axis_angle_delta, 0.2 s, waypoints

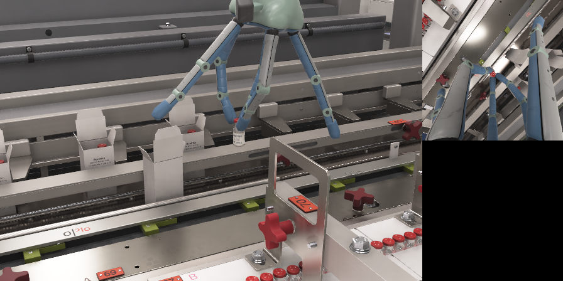R 632 77 135, 12 18 -98, 97 -22 8, 11, tips 0 -11 192, 122 -40 180, 7 10 191, -7 10 191, -125 -40 177. Camera 2 407 381, 85 -38 -36, -41 -91 -1

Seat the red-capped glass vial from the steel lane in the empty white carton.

position: 1.1 1.5 1.4; rotation: 0.07 0.10 -0.99 9.1; gripper: 0.0; thumb: 0.0 0.5 -0.2; index: 0.7 -0.3 -0.6; middle: -0.2 -0.3 -0.1; ring: 0.2 -0.3 -0.1; little: 0.0 0.0 0.0
